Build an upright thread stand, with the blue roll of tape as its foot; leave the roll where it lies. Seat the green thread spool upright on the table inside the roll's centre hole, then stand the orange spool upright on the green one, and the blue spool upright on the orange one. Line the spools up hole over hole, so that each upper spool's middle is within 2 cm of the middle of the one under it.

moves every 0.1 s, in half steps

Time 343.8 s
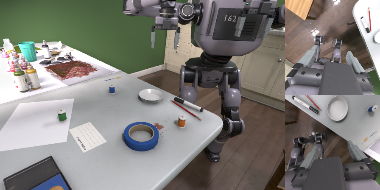C529 R526550452500600500400500504094e485508510 L611531435500600500400500504094e683482438

hold
R497502497499502502500
R491506492496504502496
R482510485492508504500
R474514478489514504492
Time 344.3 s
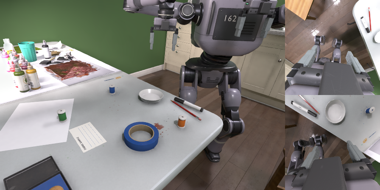C529 R523551450498600496400498508086e485505512 L611531435500600500400500504094e683482438

R466520469483518504500
R458524463479522506496
R455526460478524508500
R455524460481524507496
R454524462481522507500
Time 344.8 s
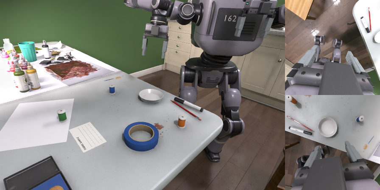C529 R512558440490598481404496529078e486499516 L611531435500600500400500504094e683482438

R454524462478522508496
R453522463478524508500
R453522463480524509496
R454522464481524507500
R456522466479522506497
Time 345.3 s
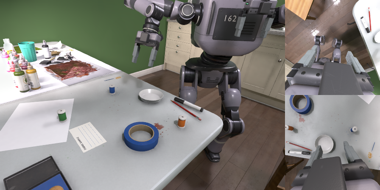C529 R499564431477591466413497550067e486500515 L611531435500600500400500504094e683482438

R457518467481522507500
R462516471484520507500
R471514476485516506500
R478510482489510504500
R486506491
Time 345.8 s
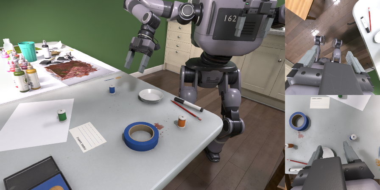C529 R491567424468585459421500562067e485504513 L611531435500600500400500504094e683482438

R495504496499502502503
R500500500
hold
hold
R500500500500500500503
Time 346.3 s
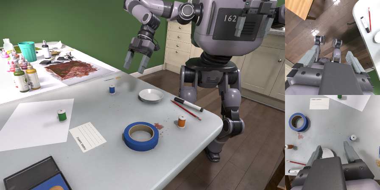C529 R491568424467585459421500562070e485504513 L611531435500600500400500504094e683482438

R500500500500500500496
hold
hold
hold
L500504500
Re500504503 L500508500e500508500
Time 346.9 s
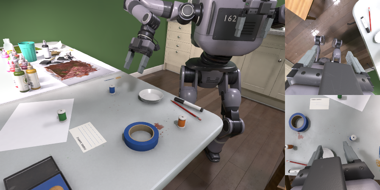C529 R491568424467585459421500562066e485504513 L611531435500600500400500504094e683482438

R500498500e502510504 L500514500e500516500
Re501516506 L500520500e500522500
Re501518506 L500524500e500524500
Re501522506 L500530500e500530500
Re502526507 L500534500e500534500
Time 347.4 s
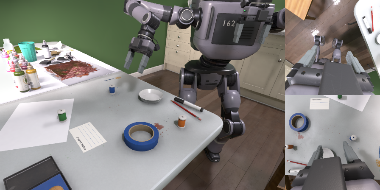C529 R491568424467585459421500562066e486508514 L611538435500600500400500504094e683488438

Re502530507 L500538500e500538500
Re501532506 L500540500e500540500
Re502534504 L500542500e500540500
Re500538503 L500542500e500542500
Re500540503 L500544500e500542500
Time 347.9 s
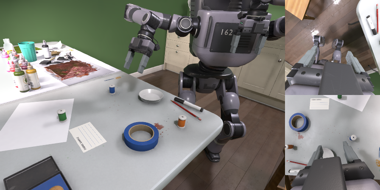C529 R491567424467585459421500562066e486517515 L611549435500600500400500504094e683499438

Re500542500 L500544500e500542500
Re498544499 L500542500e500542500
Re500548497 L500540500e500542500
Re498552496 L500538500e500542500
Re498552493 L500534500e499538502
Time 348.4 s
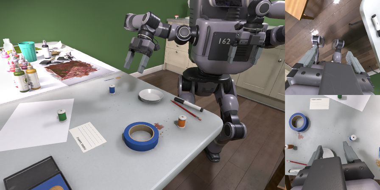C529 R491567424467585459421500562066e486529515 L611560435500600500400500504094e683510438

R498500499e498544493 L500530500e499532502
Re498536493 L500526500e500526500
R500502500e498530493 L500520500e500520500
L500516500
Re500514497 L500510500e500510500
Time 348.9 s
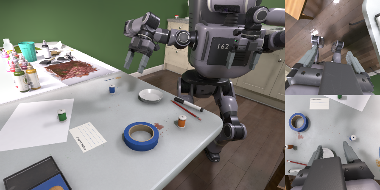C529 R491567424467585459421500562066e485538513 L611565435500600500400500504094e683516438

hold
hold
hold
hold
R498502499
R492504494
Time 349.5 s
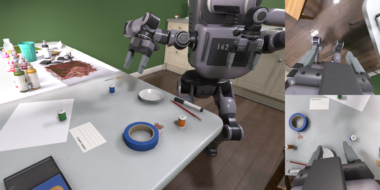C529 R491568424467585459421500562066e485539513 L611566435500600500400500504094e683517438

R485506487497500500503
R471508479495502503500
R459510471493502505500
R450516463492504506500e497528482
R442518460491504508493e500510484
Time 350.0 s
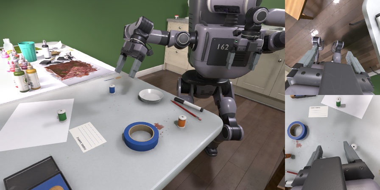C529 R481571417463582455423500564069e485543510 L611566435500600500400500504094e683517438

R438518456492504509500
R436514455492502509492
R437512453490502509500
R437512453488504508500
R439512452488504508500
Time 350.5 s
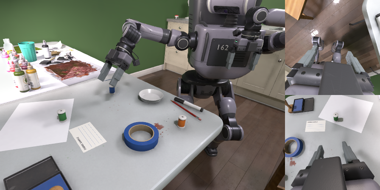C529 R464575405456575451425499566061e486535505 L611566435500600500400500504094e683517438

R440512450490502509500
R439514452491502508500
R439516452491504508497
R437514453488504508507
R439512455489502507500
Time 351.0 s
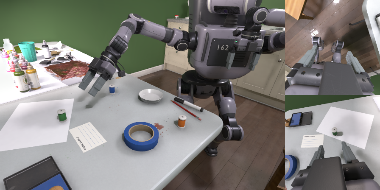C529 R447579393449567446427500569058e490528493 L611566435500600500400500504094e683517438

R444512461492502506500
R454510467492502506500
R469506474493502505500
R481504482495502503503
R491500490
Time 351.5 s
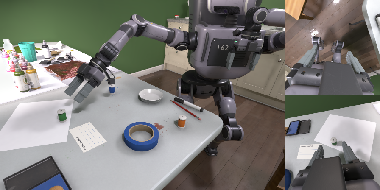C529 R438581386445562444429500570061e493529483 L611566435500600500400500504094e683517438

R495500496499500502496
hold
hold
R502500501500500500506
hold
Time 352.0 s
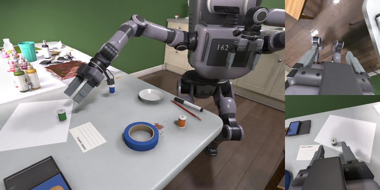C529 R438581386445561443428500570057e493530482 L611566435500600500400500504094e683517438

R500500500
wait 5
R497498503
R492492509500502500500
R484488516
R478484523500504503500
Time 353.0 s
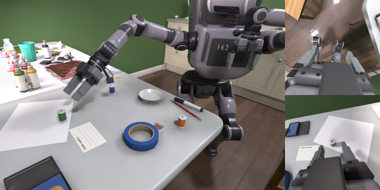C529 R436580387444561444429500570057e492529484 L611566435500600500400500504094e683517438

R473482529499506504500
R471480535499508504500
R465478542500508503500e491492529
R464480546502508504500
R465482549500508503500
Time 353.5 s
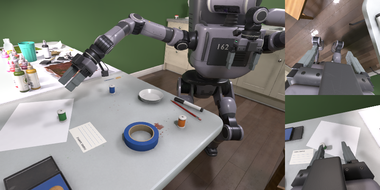C529 R428574397439559448434498575057e490528491 L611566435500600500400500504094e683517438

R465490554500510503500e489506538
R467492556502510501500
R472496552500510500500
R476504550500508500500
R483512546501508498500
